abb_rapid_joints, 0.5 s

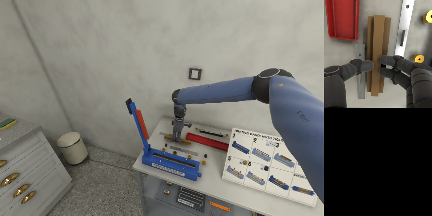R joints 97 9 -121 75 -63 14 -12, 875 16 38, -1 0 -100, -98 19 1, 12, tips 0 -21 159, 15 14 160, -15 14 160. Torso joints 730. Camera 148 11 766, 83 14 -54, 16 -99 0
MoveAbsJ [96.6,8.8,-121.0,74.7,-62.9,14.0,-11.9], vmax, fine, tool0;
g_MoveTo 12.3;
Set_thumb [0.0,-21.0,159.0];
Set_index [15.2,13.9,160.3];
Set_middle [-15.2,13.9,160.0];
Set_torso [729.7];

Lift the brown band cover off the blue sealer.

MoveAbsJ [95.2,8.5,-122.1,74.3,-60.9,12.5,-11.5], vmax, fine, tool0;
g_MoveTo 0.0;
Set_thumb [0.0,-15.0,155.3];
Set_index [15.2,9.7,158.3];
Set_middle [-15.2,10.2,158.2];
